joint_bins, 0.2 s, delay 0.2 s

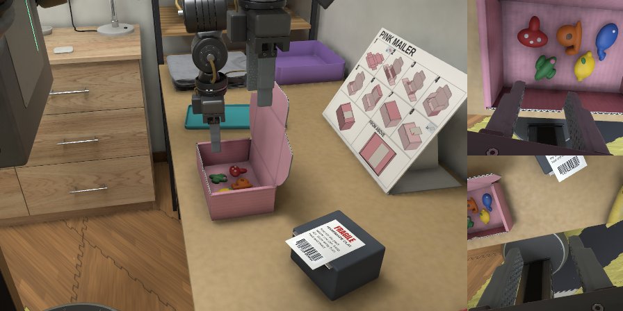R joints 135 26 -119 110 -70 35 -9, 480 -211 341, 0 0 -100, -2 -100 0, 50. L joints 100 9 -111 107 -67 1 -3, 466 57 107, 4 -4 -100, -18 -98 3, 43. Torso joints 715. Base. Camera 306 -772 585, 20 83 -52, 97 -24 0

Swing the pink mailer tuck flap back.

116 112 137 136 137 99 157 116 125 152 129 147 145 115 59 99 128 128 128 128
